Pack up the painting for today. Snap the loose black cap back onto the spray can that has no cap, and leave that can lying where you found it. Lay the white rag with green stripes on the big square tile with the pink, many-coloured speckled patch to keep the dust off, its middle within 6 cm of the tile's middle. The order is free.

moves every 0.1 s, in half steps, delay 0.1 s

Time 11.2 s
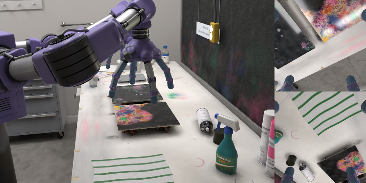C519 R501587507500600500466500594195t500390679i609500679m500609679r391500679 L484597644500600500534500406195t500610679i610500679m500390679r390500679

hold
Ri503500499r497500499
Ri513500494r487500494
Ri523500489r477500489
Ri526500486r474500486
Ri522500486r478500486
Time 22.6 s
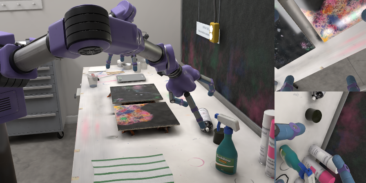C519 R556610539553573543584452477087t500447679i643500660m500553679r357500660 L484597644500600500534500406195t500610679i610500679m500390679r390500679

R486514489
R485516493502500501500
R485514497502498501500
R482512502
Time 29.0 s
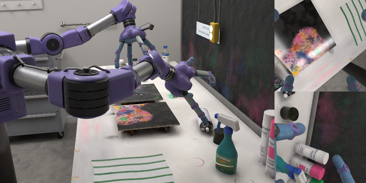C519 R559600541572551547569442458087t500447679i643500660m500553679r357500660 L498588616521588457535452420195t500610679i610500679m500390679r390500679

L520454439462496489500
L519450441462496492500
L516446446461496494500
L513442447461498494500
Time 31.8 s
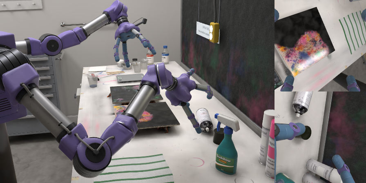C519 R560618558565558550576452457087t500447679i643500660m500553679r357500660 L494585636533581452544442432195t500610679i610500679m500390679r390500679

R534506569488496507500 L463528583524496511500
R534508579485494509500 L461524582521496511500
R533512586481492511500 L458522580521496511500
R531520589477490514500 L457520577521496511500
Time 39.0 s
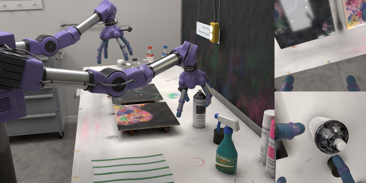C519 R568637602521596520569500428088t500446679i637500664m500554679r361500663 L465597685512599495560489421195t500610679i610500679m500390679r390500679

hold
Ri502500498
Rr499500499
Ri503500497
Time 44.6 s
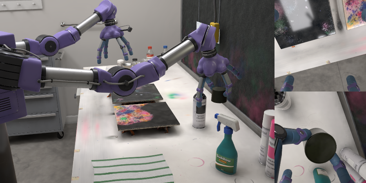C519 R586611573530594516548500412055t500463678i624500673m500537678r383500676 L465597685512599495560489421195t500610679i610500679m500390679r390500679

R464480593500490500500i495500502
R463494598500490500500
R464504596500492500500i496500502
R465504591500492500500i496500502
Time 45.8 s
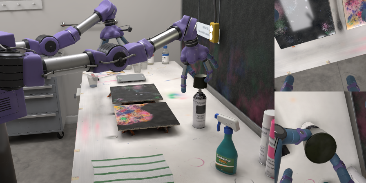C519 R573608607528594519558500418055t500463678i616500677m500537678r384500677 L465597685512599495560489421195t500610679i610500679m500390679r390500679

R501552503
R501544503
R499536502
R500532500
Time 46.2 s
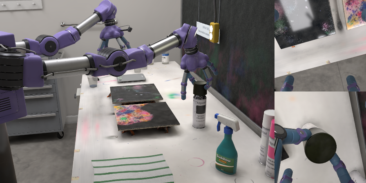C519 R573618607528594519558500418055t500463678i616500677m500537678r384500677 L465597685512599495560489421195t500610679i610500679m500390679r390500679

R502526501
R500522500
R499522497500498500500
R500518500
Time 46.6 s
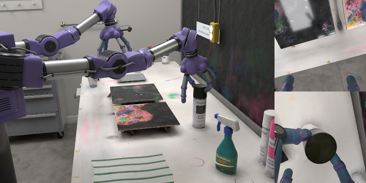C519 R573621607529594520558500418055t500463677i616500677m500538678r384500677 L465597685512599495560489421195t500610679i610500679m500390679r390500679

R498504499
R498490499499500502500
R500476500
R500466500
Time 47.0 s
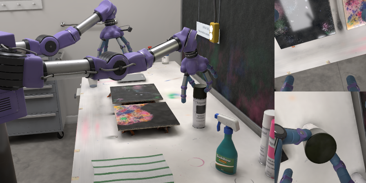C519 R573621607528594520558500419055t500463677i616500677m500538678r384500677 L465597685512599495560489421195t500610679i610500679m500390679r390500679

R500472500
hold
R500494500
hold
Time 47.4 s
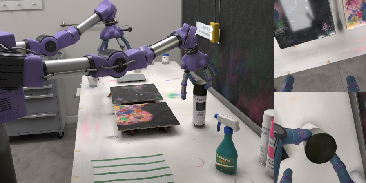C519 R573617607528594520558500419055t500463677i616500677m499538678r384500677 L465597685512599495560489421195t500610679i610500679m500390679r390500679

hold
R500498500
R502498504501500498500t500526487m501463480
R510500518508494491500t500522490m501468484
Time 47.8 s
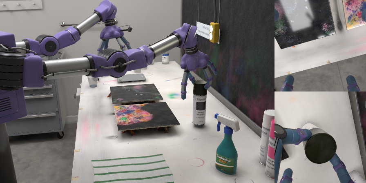C519 R573616607528594520558500419055t500463677i616500677m499538678r384500677 L465597685512599495560489421195t500610679i610500679m500390679r390500679

R518502535515488484500t500520491m501471486
R521504545521484478500t500518492m501474488
R523502548524482475500t500517493m501476489
R526504548525482473500t500516493m501477490
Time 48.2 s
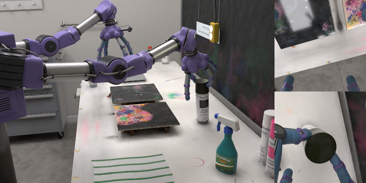C519 R577617615536587533565502424056t500462678i616500677m500538678r384500677 L465597685512599495560489421195t500610679i610500679m500390679r390500679

R528504549526482474500t500515494m501478491
R525504550526482474500m501479491
R525504547524482475500
R515504531520482480500m502480491
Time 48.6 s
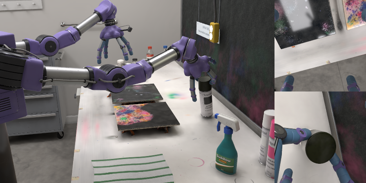C519 R582618626545572552575502434056t500462678i616500677m499538678r384500677 L465597685512599495560489421195t500610679i610500679m500390679r390500679

R507506512514482485500
R490510489504484493500
R478510471497486501500t500514495m502480492
R470510454491486506500
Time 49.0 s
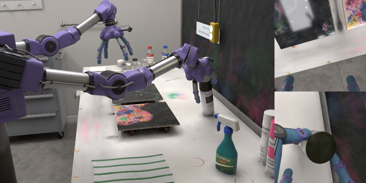C519 R582619628543566562582499443056t500462678i616500677m499538678r384500677 L465597685512599495560489421195t500610679i610500679m500390679r390500679

R470508440488482507500t500514494
R468510432484480506500
R469520423481478507500
R473532420478478508500
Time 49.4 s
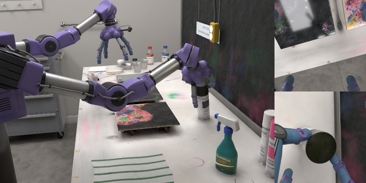C519 R575621615533573560589498454056t500462678i616500677m500538679r384500677 L465597685512599495560489421195t500610679i610500679m500390679r390500679

R479540418477478506500
R486548422477480506500
R491556425478480505500
R498560430476482504500
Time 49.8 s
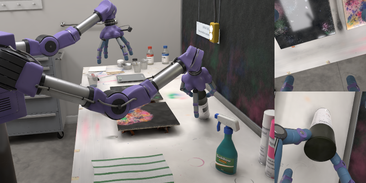C519 R571629599523582553595494468055t500463678i616500677m501538679r384500677 L465597685512599495560489421195t500610679i610500679m500390679r390500679

R503564433477484502500
R509566439478484500500
R514570445477486499500
R518570454478488498500
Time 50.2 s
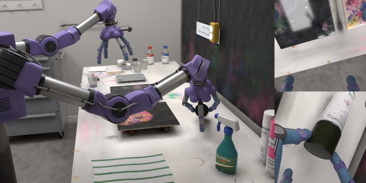C519 R572643585517589542598490482056t500463678i616500677m501538679r384500677 L465597685512599495560489421195t500610679i610500679m500390679r390500679

R519568463479488499500t500513495m499480491
R521562471482490498500
R521552478483494496500
R513538487488496497500
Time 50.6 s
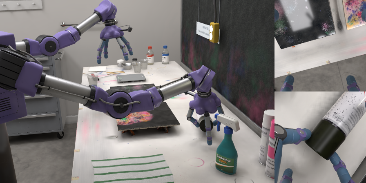C519 R576657577515594531599487491056t500462678i616500677m501538679r384500677 L465597685512599495560489421195t500610679i610500679m500390679r390500679

R506526494
R501514498
hold
hold
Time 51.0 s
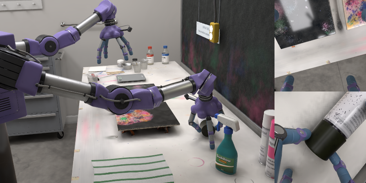C519 R577661576515595528599486493056t500462678i617500677m501538678r384500677 L465597685512599495560489421195t500610679i610500679m500390679r390500679

Rt500511496m499485494
Rt500504499i499500500m500495498
Rt500499500i499500500m500501500
Rt500497500i499500500m500503500
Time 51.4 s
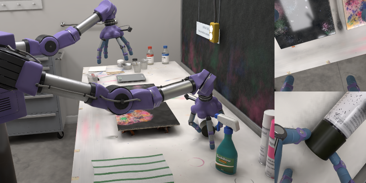C519 R577661576516595527599486493058t500461679i617500676m501539679r385500677 L465597685512599495560489421195t500610679i610500679m500390679r390500679

Rt500495500m500505500
Rt500485500i511500495m500515500r489500495
Rt500487500i524500486r476500486
Rt500491500m499510500r477500486
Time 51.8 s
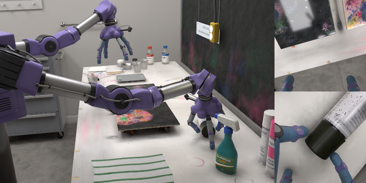C519 R577662576516595527599486493077t500451679i622500674m501548679r380500675 L465597685512599495560489421195t500610679i610500679m500390679r390500679

Rt500498500i516500488m499503500r481500486
Ri509500492r486500489
R500496500r492500493
R499476497501500498500i504500496r496500497
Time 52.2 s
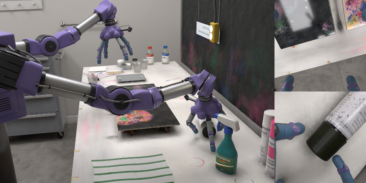C519 R577662576516595527599486493088t500446679i643500660m500554679r356500659 L465597685512599495560489421195t500610679i610500679m500390679r390500679

R495452492500498496500i502500498
R485430486500494493500
R475420476499490490500
R458426466497482491500i501500500
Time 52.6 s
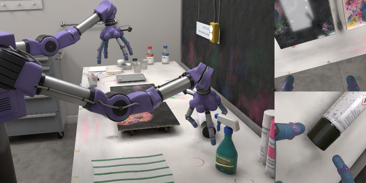C519 R575651574519594528598482495088t500446679i645500658m500554679r354500657 L465597685512599495560489421195t500610679i610500679m500390679r390500679

R442442458495474492500t500503500m500497500
R430460450493470493500t500512500m500488500
R420478443493468493500t500512500m500488500
R415496440492466495500t500504500m500496500
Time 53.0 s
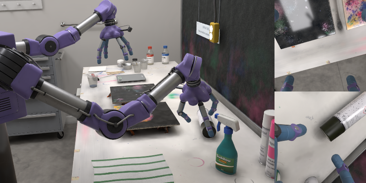C519 R563639564522593528595474514075t500453679i646500657m500548679r354500657 L465597685512599495560489421195t500610679i610500679m500390679r390500679

R416514438491466496500t500505499i498500501m500492498r501500501
R416522438488466500500t500501499i499500500m500498499r501500500
R415526440486466503500t500508498i499500501m500490497r502500502
R418524442482468502500t500511496i494500505m500485495r505500504
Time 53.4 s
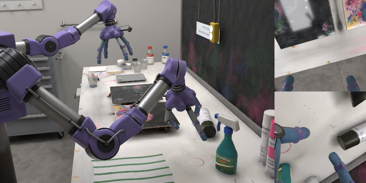C519 R544642552520594526588471538062t500459678i644500659m500541678r356500659 L465597685512599495560489421195t500610679i610500679m500390679r390500679

R420524443477468502500t500513495i492500506m500481493r507500506
R422528447477470502500t500497502i501500499m500504502r497500497
R426534449478470505500i506500495m500511505
R430542450480470509500
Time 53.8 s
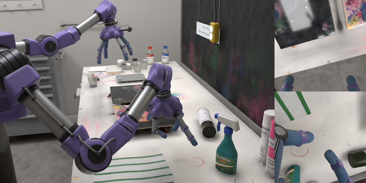C519 R528648540516597516577478560044t500466676i641500661m500530675r359500662 L465597685512599495560489421195t500610679i610500679m500390679r390500679

R433548452482470512500r495500496
R445546460485474512500
R459536468488480511500
R474522481493488507500
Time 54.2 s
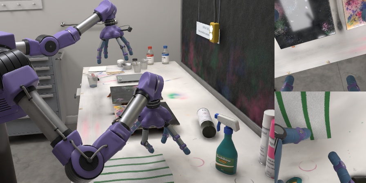C519 R514657531508599507564490576059t500461679i646500658m500539679r355500659 L465597685512599495560489421195t500610679i610500679m500390679r390500679

hold
hold
hold
R500520500497500505500
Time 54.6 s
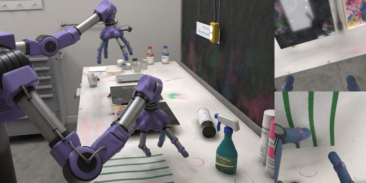C519 R512658529506600505561493579059t500461679i646500658m500539679r354500658 L465597685512599495560489421195t500610679i610500679m500390679r390500679

R500540500493500507500
R502544501494500506500
R502536501495500504500
R500530500
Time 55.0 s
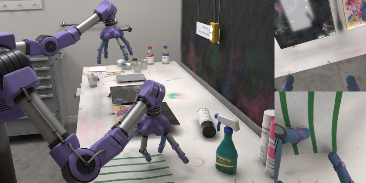C519 R512665529501600501561498579059t500461679i646500658m500539679r354500658 L465597685512599495560489421195t500610679i610500679m500390679r390500679

R499524502499500502500
R498514499499500502500
Rm500495500
hold
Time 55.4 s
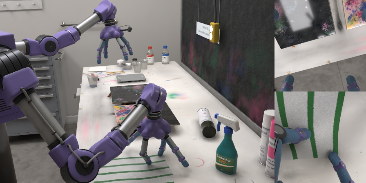C519 R512669529500600500561500579058t500461678i646500658m500539679r354500658 L465597685512599495560489421195t500610679i610500679m500390679r390500679

hold
Rm500496500
Rm500496501
hold
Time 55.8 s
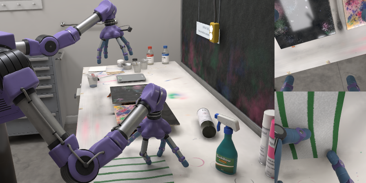C519 R512669529500600500561500579052t500461678i646500658m500533678r354500658 L465597685512599495560489421195t500610679i610500679m500390679r390500679

Rm500496501
Rm500496500
Rm500495500
Rm500499500
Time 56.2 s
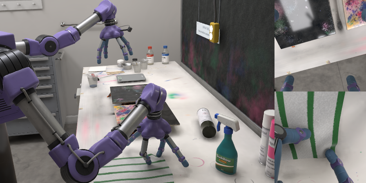C519 R512669529500600500561500579047t500461678i646500658m500528679r354500658 L465597685512599495560489421195t500610679i610500679m500390679r390500679

Rt500511496i497500503m500485493r503500502
Rt500522491i492500506m500471483r506500505
Rt500528485m500463474r508500506
Rt500520489i492500506m500473481r508500506
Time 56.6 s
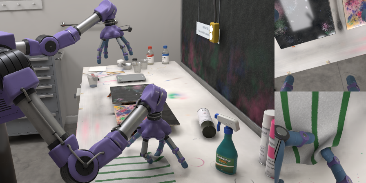C519 R512670529500600500561500579012t500477672i641500662m500509669r358500661 L465597685512599495560489421195t500610679i610500679m500390679r390500679

R499496502t500510495i492500506m500487492r508500506
R496486514502498497500i492500505m500489495r508500506
R490474527504496493500t500511495i492500505m500487493r508500505
R487468535507494493500t500517492i492500505m500484491r508500505
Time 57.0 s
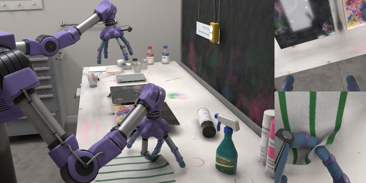C519 R512668531501600501561498580000t500482672i631500669m500498664r367500668 L465597685512599495560489421195t500610679i610500679m500390679r390500679

R485466538509494494500t500520491i492500505m500482490r508500505
R485464538511494498500t500521489i491500505m500480488r508500505
R486464536513494499500t500523487i491500504m500478485r509500505
R488468533513496499500t500526485i493500503m500476483
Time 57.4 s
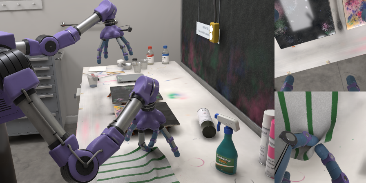C519 R508660539505600508557491582000t500482676i622500674m500497668r377500674 L465597685512599495560489421195t500610679i610500679m500390679r390500679

R488474530511496498500t500527484m500475481r505500502
R492486519t500528483m500474480r504500501
Rt500528481m500472478r503500501
R502500501502500501500t500529481i499500501m500471477
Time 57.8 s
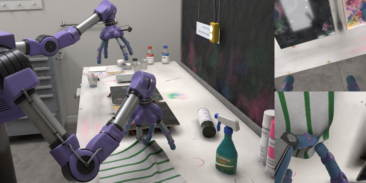C519 R507656544506599514555485582000t500482679i616500676m500498672r384500677 L465597685512599495560489421195t500610679i610500679m500390679r390500679

Rt500529480m500471476
Rt500530479m500471474
Rm500470474
Rt500531479
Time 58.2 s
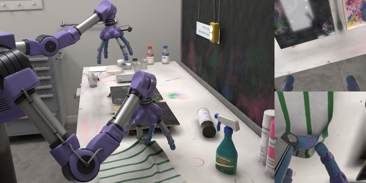C519 R507656544505599515555485582000t500481679i616500677m500498673r385500677 L465597685512599495560489421195t500610679i610500679m500390679r390500679

hold
hold
hold
hold
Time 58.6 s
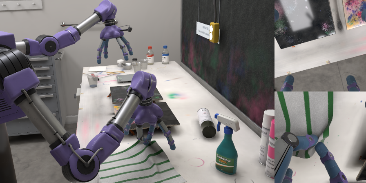C519 R507656544505599515555485582000t500481680i616500677m500498673r385500677 L465597685512599495560489421195t500610679i610500679m500390679r390500679

hold
hold
R491492521504498500500
R482486546510494499500
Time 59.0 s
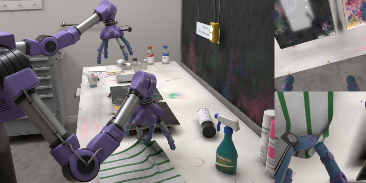C519 R506656545505599516555484582000t500481680i616500677m500498673r385500677 L465597685512599495560489421195t500610679i610500679m500390679r390500679

R476480563516492498500
R473478571518492498500
R471476574519492496500
R472476577519490496500
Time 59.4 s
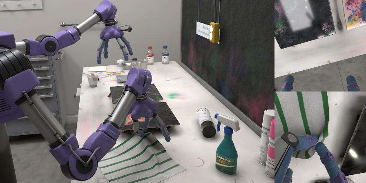C519 R501652558505596526550475583000t500481680i616500677m500498673r385500677 L465597685512599495560489421195t500610679i610500679m500390679r390500679

R473476575519490496500
R474478574517492496500
R479482577515492495500
R490488582512492496500
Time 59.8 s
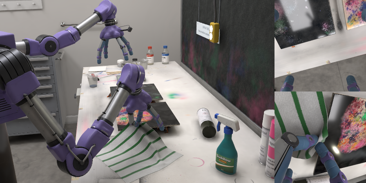C519 R496647574506592539544463582000t500481680i616500677m500498673r385500677 L465597685512599495560489421195t500610679i610500679m500390679r390500679

R503496583507492497500
R513500582503492495500
R516502582500492496500
R519502581500492496500
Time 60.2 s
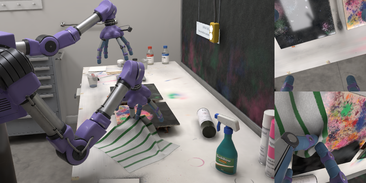C519 R497646592505590543537459583000t500481680i616500677m500498673r385500677 L465597685511599495560489421195t500610679i610500679m500390679r390500679

R521504582499494494500
R521504582500494493500
R518502583502494494500
R519504581502492494500
